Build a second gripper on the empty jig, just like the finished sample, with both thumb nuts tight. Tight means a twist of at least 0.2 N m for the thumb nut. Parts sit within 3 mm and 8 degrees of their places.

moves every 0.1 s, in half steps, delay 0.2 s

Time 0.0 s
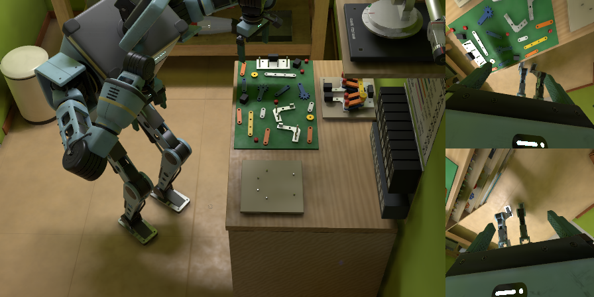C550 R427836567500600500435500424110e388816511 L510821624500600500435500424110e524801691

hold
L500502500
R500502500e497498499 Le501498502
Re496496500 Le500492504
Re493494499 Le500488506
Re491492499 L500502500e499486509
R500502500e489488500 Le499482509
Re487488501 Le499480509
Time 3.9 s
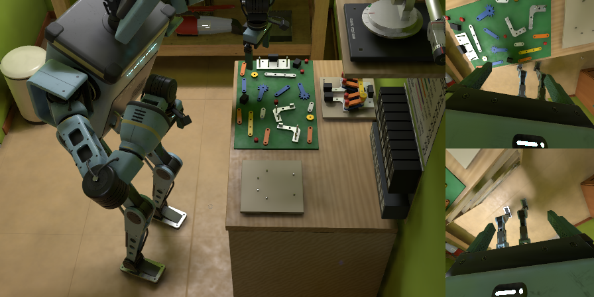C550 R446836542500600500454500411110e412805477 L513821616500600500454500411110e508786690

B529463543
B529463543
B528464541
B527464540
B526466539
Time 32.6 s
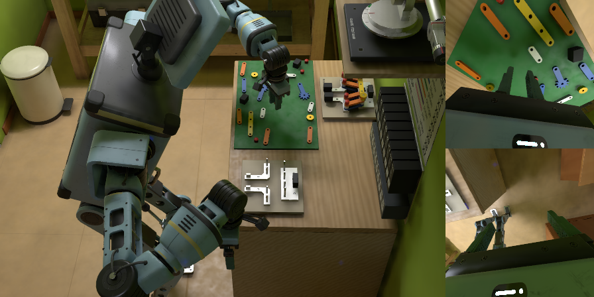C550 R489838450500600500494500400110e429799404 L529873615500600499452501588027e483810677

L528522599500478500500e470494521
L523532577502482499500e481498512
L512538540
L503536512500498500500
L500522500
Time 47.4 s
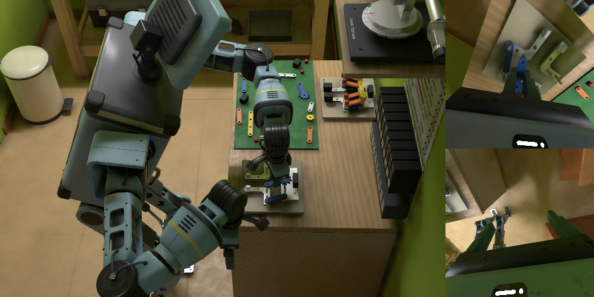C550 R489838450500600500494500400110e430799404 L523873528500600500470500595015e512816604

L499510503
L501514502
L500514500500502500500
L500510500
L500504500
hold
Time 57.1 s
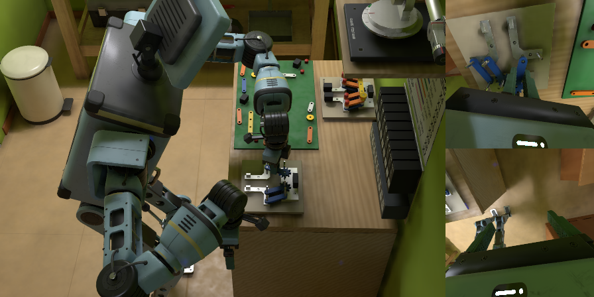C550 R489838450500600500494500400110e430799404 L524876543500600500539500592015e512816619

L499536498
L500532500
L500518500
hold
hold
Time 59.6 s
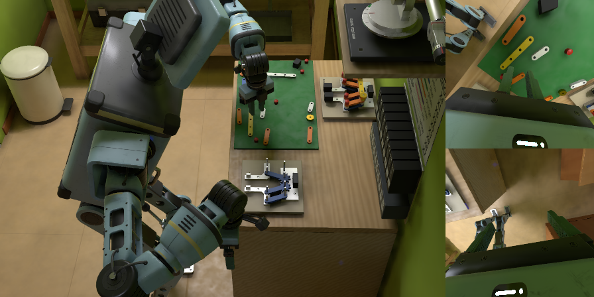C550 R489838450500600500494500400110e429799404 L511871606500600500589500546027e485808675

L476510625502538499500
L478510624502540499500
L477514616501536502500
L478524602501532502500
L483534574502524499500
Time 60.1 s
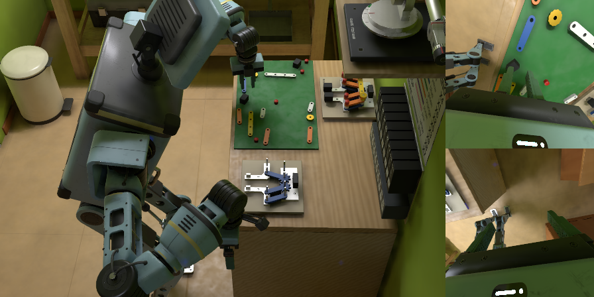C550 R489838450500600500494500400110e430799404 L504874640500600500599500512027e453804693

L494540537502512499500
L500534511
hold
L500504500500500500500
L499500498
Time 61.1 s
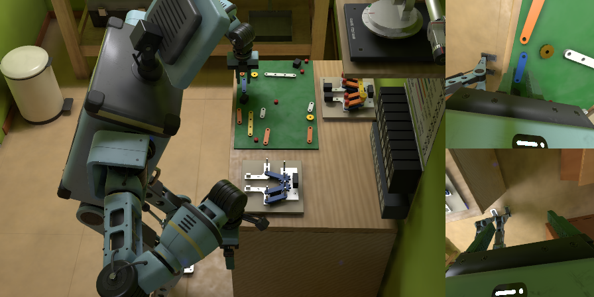C550 R489838450500600500494500400110e430799404 L501883653500600500600500497027e442803695

L500518500
hold
L500502500
L502500499500500500473
hold
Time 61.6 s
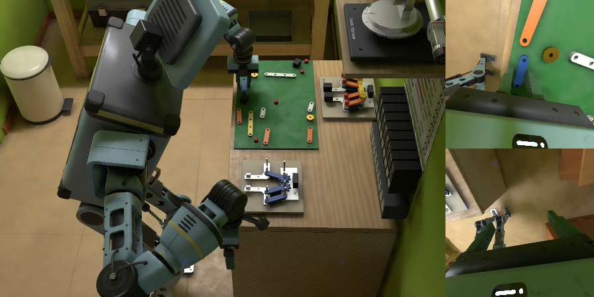C550 R489838450500600500494500400110e430799404 L501888653500600500600500497027e443804695

hold
hold
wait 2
L499476498
L502454488500496500500
L509448455500484500500
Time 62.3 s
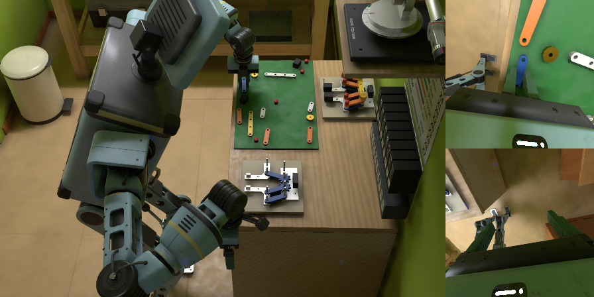C550 R489838450500600500494500400110e430799404 L501888653500600500600500497015e444804695

L518456419500474500500
L524468397500466500500e590508476
L526478385500462500500
L526480385500462500500
L524482386498462501500
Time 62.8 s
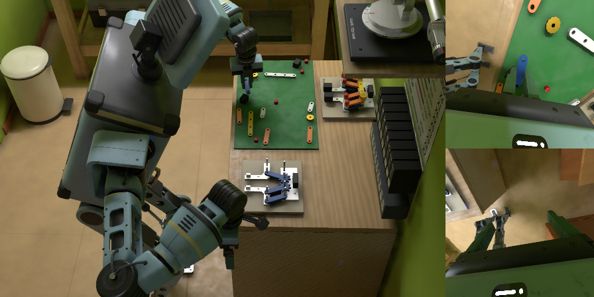C550 R489838450500600500494500400110e430799404 L505877638500600500599500515015e454804693

L525482388498460501500
L524482386500460500500e602506427
L523482384500462500500e598500418
L526480385500462500500
L526482385500460500500
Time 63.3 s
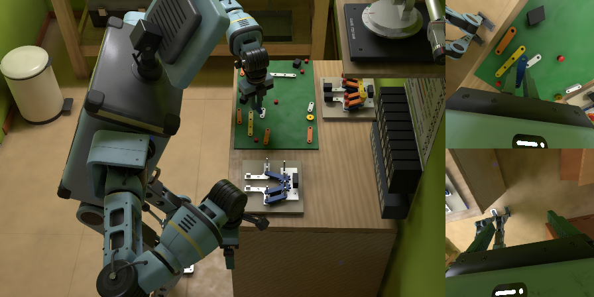C550 R489838450500600500494500400110e430799404 L512871607500600500587500550015e483807677

L527480387499460498500
L526482385499462498500
L526482385499462498500e553494393
L524482386500462500500e544490393
L522486396498464501500
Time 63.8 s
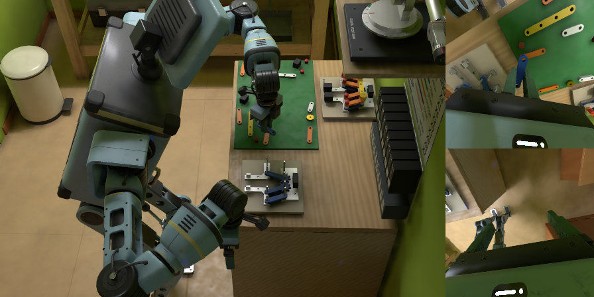C550 R489838450500600500494500400110e430799404 L519866575500600500563500577015e504809651

L515508422497474499500
L509528455499486498500
L506536482499494498500
L503528497
L500516500
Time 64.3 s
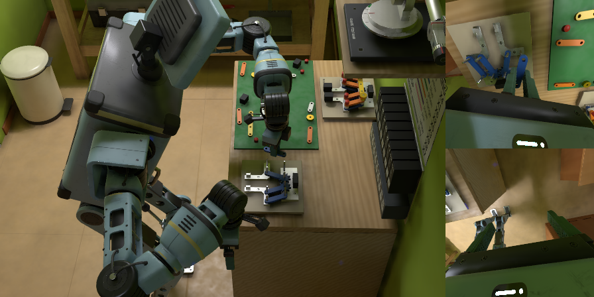C550 R489838450500600500494500400110e430799404 L524866552500600500540500591015e512809628

L500506500500500500500
hold
hold
L500504500
L500510500
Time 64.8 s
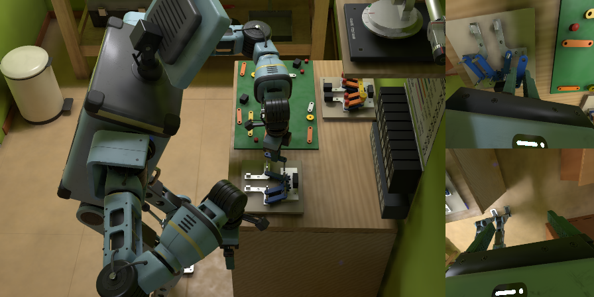C550 R489838450500600500494500400110e430799404 L525870551500600500539500592015e512811627

L500514500
L500514500
hold
hold
hold
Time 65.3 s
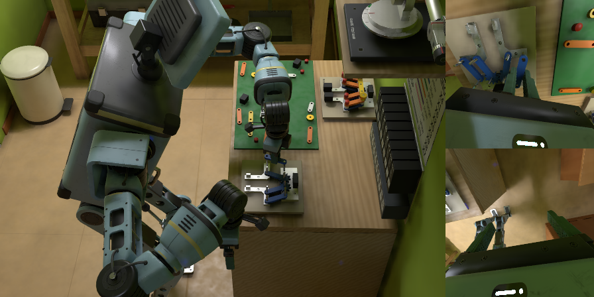C550 R489838450500600500494500400110e430799404 L525873551500600500539500592015e512813627

L501506502
L501512502
L500516500
L500514500
L500510500
hold
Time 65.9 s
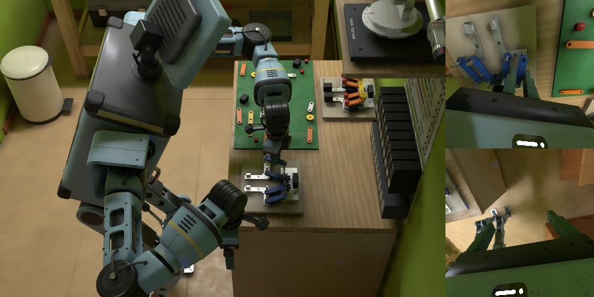C550 R489838450500600500494500400110e430799404 L525875551500600500539500592015e511814627

hold
hold
L500514500
L500530500
L499536498
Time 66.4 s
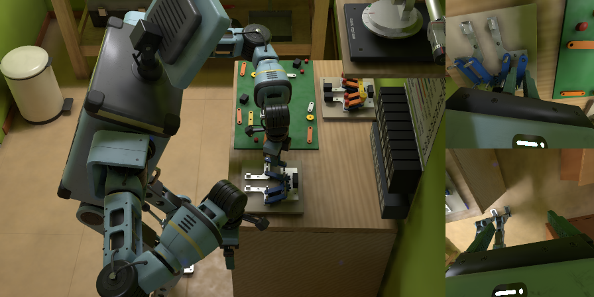C550 R489838450500600500494500400110e430799404 L525877551500600500539500592015e511815627

L499532498
L500520500
L500506500
hold
hold
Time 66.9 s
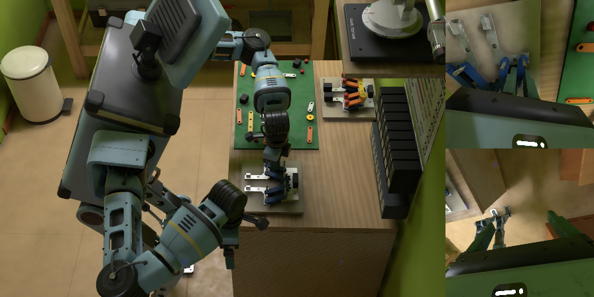C550 R489838450500600500494500400110e430799404 L525884551500600500539500592015e511818626

L500504500500500500514
L500504500500500500508
hold
hold
L500486500
L501462502
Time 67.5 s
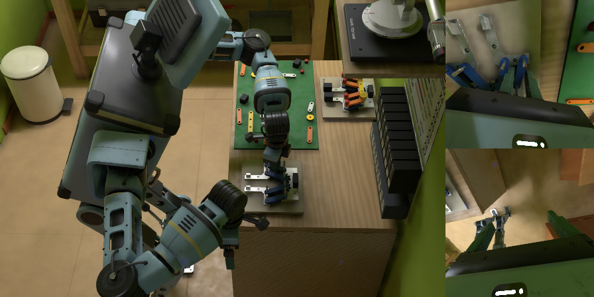C550 R489838450500600500494500400110e430799404 L525884551500600500540500592023e511819626

L500436511500506500500
L497418525500514500500
L494430552500532500504
L492472590501552502500e481474584
L488504613501566502500e467488603
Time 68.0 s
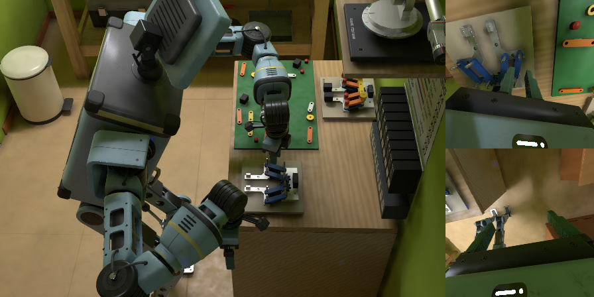C550 R489838450500600500494500400110e430799404 L524872554500600500544500590023e511812630

L486512618500570500500e456492607
L486514616500570500500e446492605
L486514618501570502500
L487514620501570502500
L487516620500570500500
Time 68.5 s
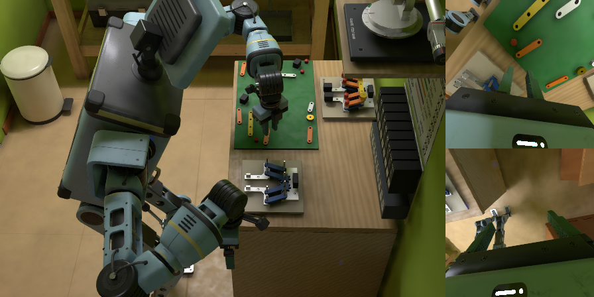C550 R489838450500600500494500400110e429799404 L521870582500600500586500551027e501808656

L489522609500566500500
L489532593502556499500
L493540566502540499500
L495542530501520502500
L500532506
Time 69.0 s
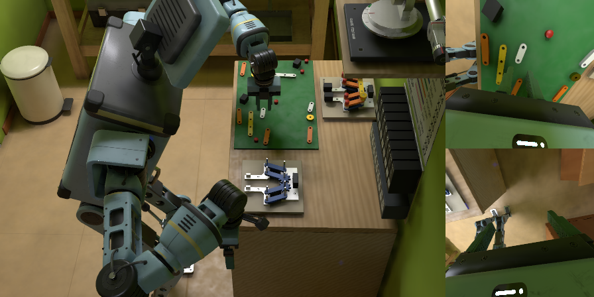C550 R489838451500600500494500400110e429799404 L518876612500600500600500492027e481808679

L500516500
L500504500
hold
hold
L502512499e504498498
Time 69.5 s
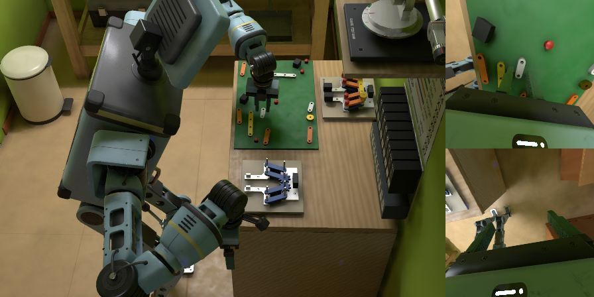C550 R489838450500600500494500400110e430799404 L517882616500600500599500483027e478810680

L502522499e507502495
L500524500
L500522500
L500514500
hold
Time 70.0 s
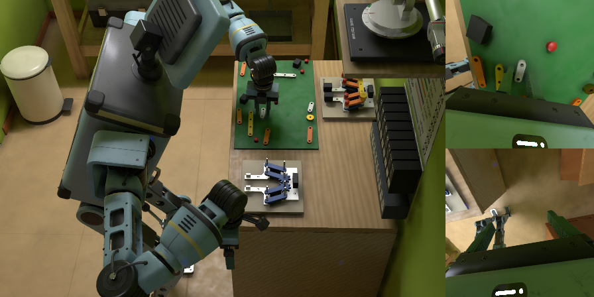C550 R489838450500600500494500400110e430799404 L517886616499600500599501483027e479810680

hold
L500500500499500498473
hold
hold
hold
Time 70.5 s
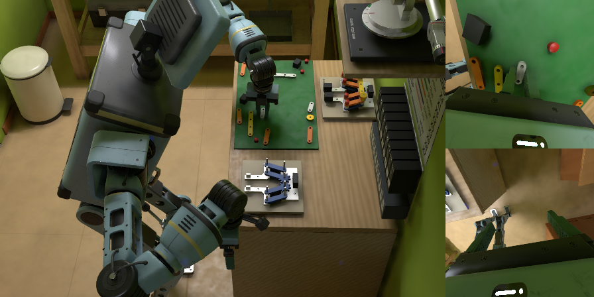C550 R489838450500600500494500400110e430799404 L517888616500600500599500483016e479811680

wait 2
L500478496
L501456482500498500500
L500452448
L499458414501496502500
L499466394501494502500e575494430
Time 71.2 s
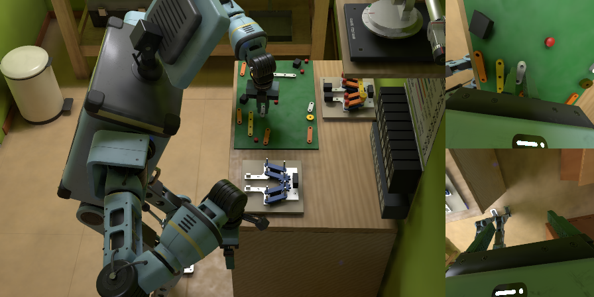C550 R489838451500600500494500400110e430799404 L517882613501600500599499484015e480810680

L499472388500494500500
L501472387500494500500
L500472385500494500500
L500472385499494498500
L501474387e550490397
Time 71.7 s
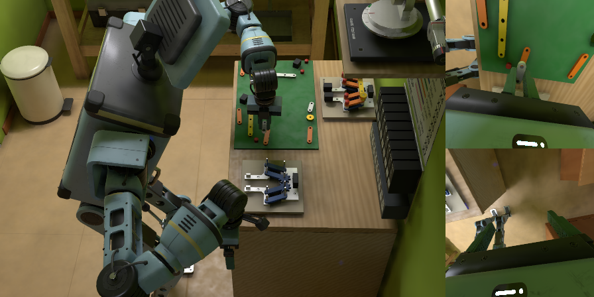C550 R489838450500600500494500400110e430799404 L517873584500600500599500489015e498809661

L500476390498496501500
L499482394498494501500
L499502420
L501522450499498498500
L500532478
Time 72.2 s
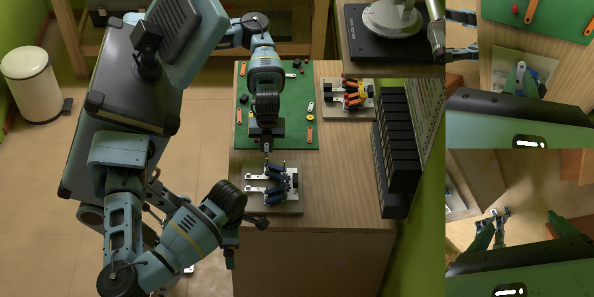C550 R489838450500600500494500400110e430799404 L517867554500600500600500494015e511808633

L500528494
L500516500500500500500
hold
hold
L500506500
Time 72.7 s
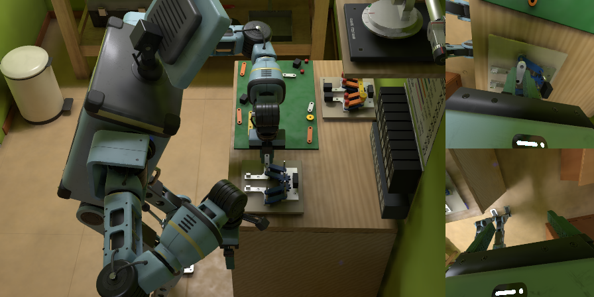C550 R489838450500600500494500400110e430799404 L518873550500600500600500495015e512811627

L500512500
L500514500
L500512500
L500508500
hold
hold
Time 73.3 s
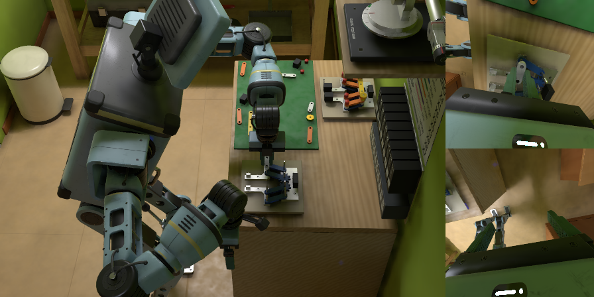C550 R489838450500600500494500400110e430799404 L517876550500600500600500495015e512813626

hold
L500512500
L500522500
L500526500
L500524500
L500516500
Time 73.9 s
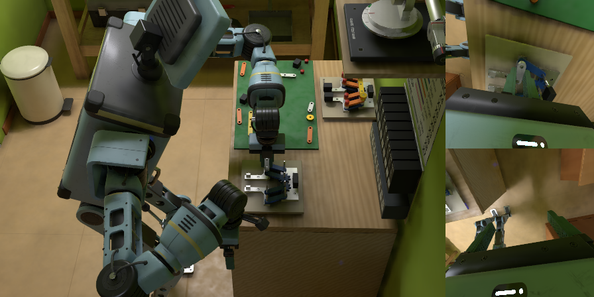C550 R489838450500600500494500400110e430799404 L517879550500600500600500495015e511814626

hold
hold
L500502500500498500514
L500502500500498500508
L500502500500500500500
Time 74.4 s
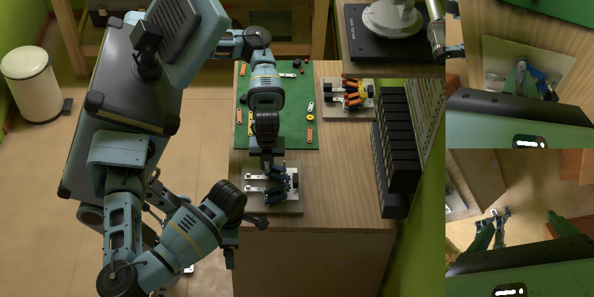C550 R489838450500600500494500400110e430799404 L517882550500600500600500495015e511816626

hold
L500486500
L502464499
L511448517500502500500
L528446547500504500500
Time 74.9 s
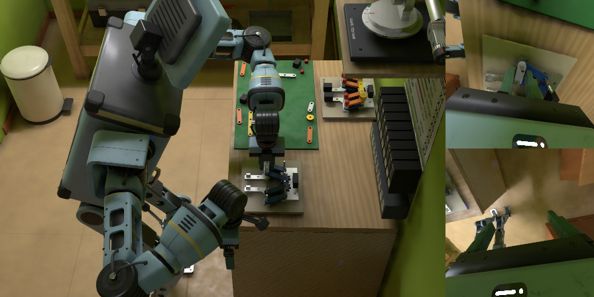C550 R489838450500600500494500400110e430799404 L517881550500600500600500495023e511816626

L544462575500506500504
L554488593500510500500e480480578
L558504599500510500500e476486577
L562506602501510502500
L562508602501510502500
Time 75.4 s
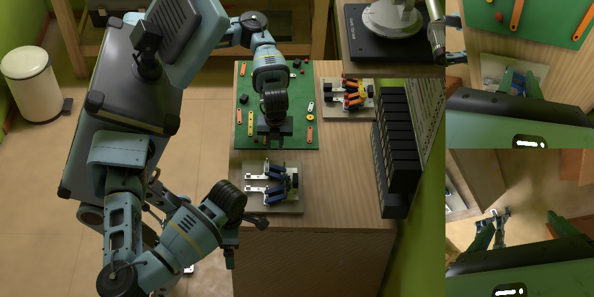C550 R489838450500600500494500400110e429799404 L526871564500600500600500490027e509809639

L562508602500510500500
L562510602500510500500
L564508601502510499500
L563506599502510499500
L563506599500510500500
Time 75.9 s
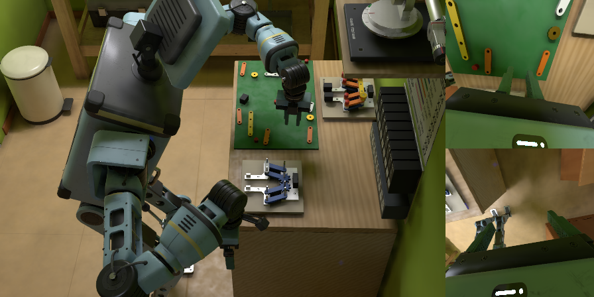C550 R489838450500600500494500400110e430799404 L543873592499600500598500481027e501808656

L559512595499508498500
L552524583501508497500
L536534556
L517540525500502500500
L504532505e502506495
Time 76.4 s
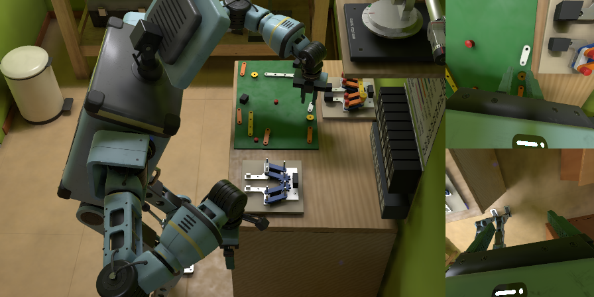C550 R489838450500600500494500400110e430799404 L559876618500600500596500472027e497809663

hold
hold
hold
L500500500
L500506500
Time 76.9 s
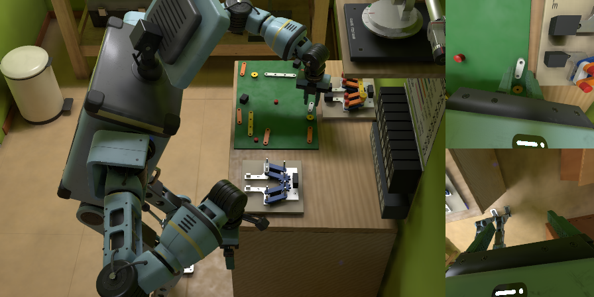C550 R489838450500600500494500400110e430799404 L561882621500600500596500471027e497811662

L500518500
L499526498
L500526500
L500518500
hold
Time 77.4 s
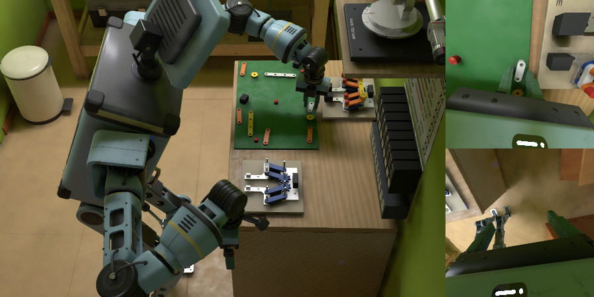C550 R489838450500600500494500400110e430799404 L561886621500600500596500472027e497812661

hold
L500500500500500500473
L500500500
hold
hold
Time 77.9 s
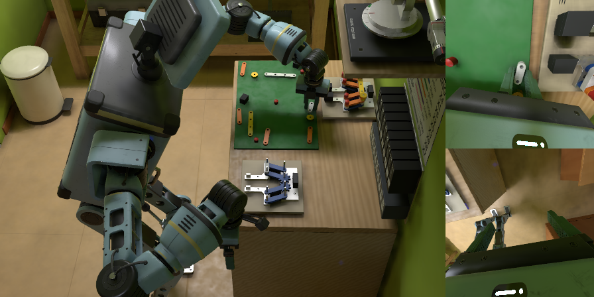C550 R489838450500600500494500400110e430799404 L561888621500600500596500472017e497813661

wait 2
L499474498
L494450492
L482440462500498500500
L465448430500496500500
L456462405500494500500
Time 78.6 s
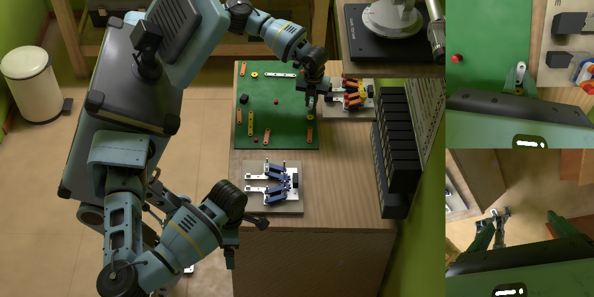C550 R489838450500600500494500400110e430799404 L560883620500600500596500472015e497811662

L452478394501492502500
L450484389501492502500
L450484389500492500500e529492451
L450482389500492500500e531490444
L450482389498492501500e530494438
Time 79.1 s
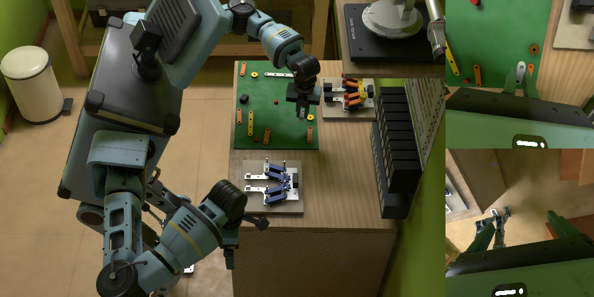C550 R489838450500600500494500400110e430799404 L549873596500600500597500477015e501808656

L450484389498494501500
L450484389500494500500
L450484389500492500500
L450482391500492500500
L450484391500492500500
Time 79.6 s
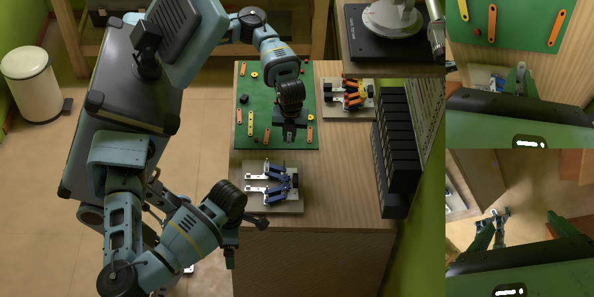C550 R489838450500600500494500400110e430799404 L535869565500600500599500484015e510807638

L450486391498494501500
L451486393498494501500
L453488396500492500500
L464504419
L478526446497496499500
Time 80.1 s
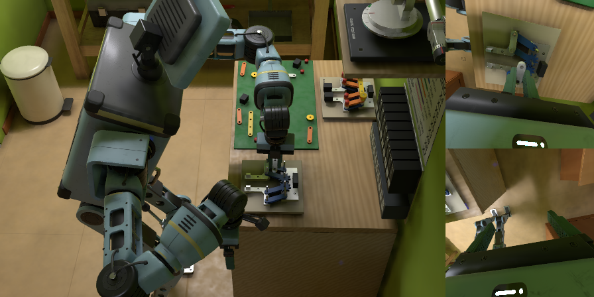C550 R489838450500600500494500400110e430799404 L522864535500600500600500491015e514807612

L489536474497498499500
L497534493
L499530498
L500526500
L500516500
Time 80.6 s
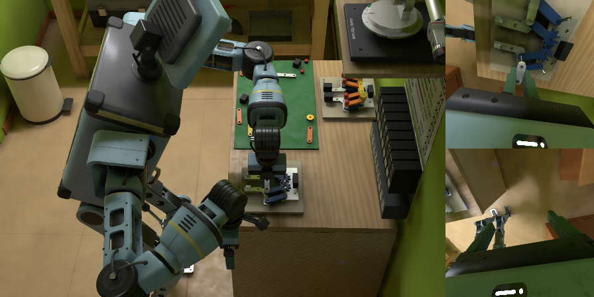C550 R489838450500600500494500400110e430799404 L516869522500600500600500495015e512810599

hold
hold
hold
L501504502
L501510502
L500514500
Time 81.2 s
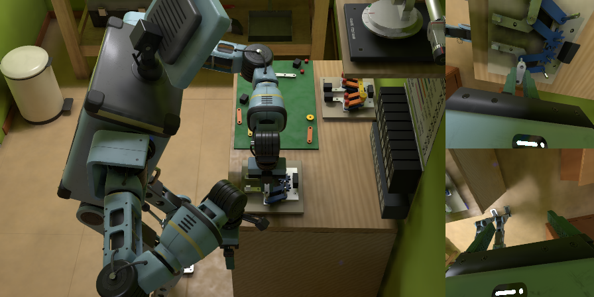C550 R489838450500600500494500400110e430799404 L516874522500600500600500494015e512812599

L500514500
hold
L500502500
hold
hold
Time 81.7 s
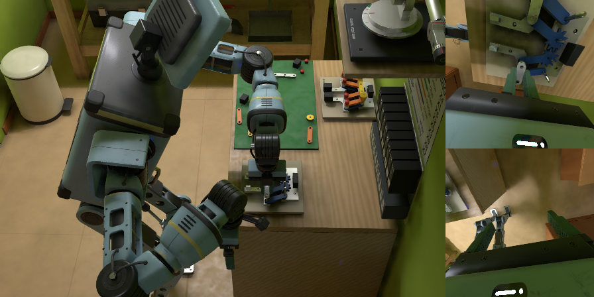C550 R489838450500600500494500400110e430799404 L516877522500600500600500494015e512813599

L500512500
L498522501
L498526501
L500524500
L502514499
L500504500
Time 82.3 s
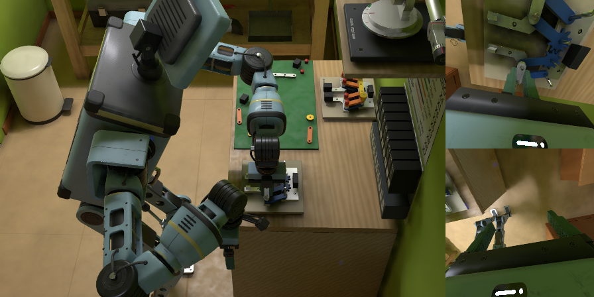C550 R489838450500600500494500400110e430799404 L516880522500600500600500494015e511815599

hold
L500504500
L500504500501500502514
L500504500501500502508
hold
hold
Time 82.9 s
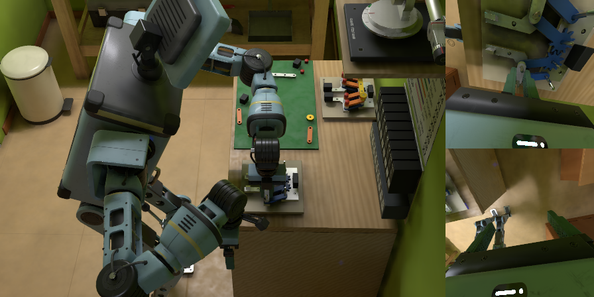C550 R489838450500600500494500400110e430799404 L516882522500600500600500494015e511816599

hold
hold
L500500500500500500505
L500500500
L500496500
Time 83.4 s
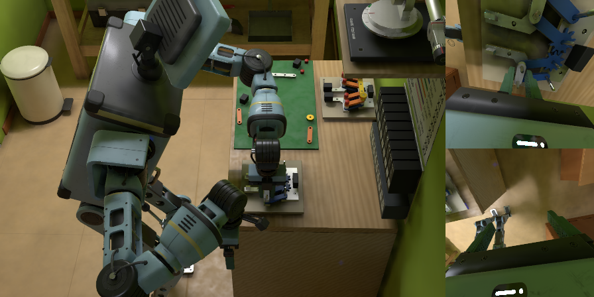C550 R489838450500600500494500400110e430799404 L516882522500600500600500494023e511816599

L500472500
L500446506500498500500
L505432533500490500500e512456534
L509434563500480500504
L514460596500472500500
L517492619500466500500
